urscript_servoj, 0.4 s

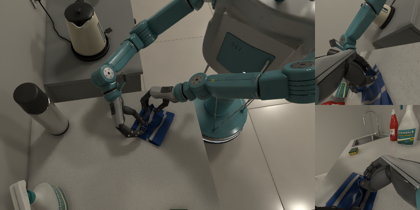R joints 57 32 -26 70 92 -69 11, 611 -166 944, -26 78 -57, 96 29 -3, 20, tips 15 30 124, 21 64 125, 4 65 125. L joints 122 -9 -128 88 31 -22 77, 524 -178 940, 44 -11 -89, -25 94 -24, 19, tips 15 -30 124, 21 -64 125, 4 -64 125. Torso joints 256. Camera 829 36 1749, -37 -23 -90, -58 82 3
servoj([0.9885, 0.5512, -0.4595, 1.2225, 1.6127, -1.1997, 0.1954]) # right
rq_move(202) # right
set_thumb([0.015, 0.030, 0.124]) # right
set_index([0.021, 0.064, 0.125]) # right
set_middle([0.004, 0.065, 0.125]) # right
servoj([2.1374, -0.1641, -2.2340, 1.5389, 0.5424, -0.3784, 1.3504]) # left
rq_move(205) # left
set_thumb([0.015, -0.030, 0.124]) # left
set_index([0.021, -0.064, 0.125]) # left
set_middle([0.004, -0.064, 0.125]) # left
set_torso([0.256])

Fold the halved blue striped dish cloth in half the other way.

servoj([1.0389, 0.5824, -0.4381, 1.1689, 1.6467, -1.2626, 0.1681]) # right
rq_move(201) # right
set_thumb([0.015, 0.029, 0.124]) # right
set_middle([0.004, 0.064, 0.125]) # right
servoj([2.1349, -0.2259, -2.1995, 1.4307, 0.7422, -0.3548, 1.1704]) # left
rq_move(207) # left
set_thumb([0.015, -0.030, 0.125]) # left
set_torso([0.255])
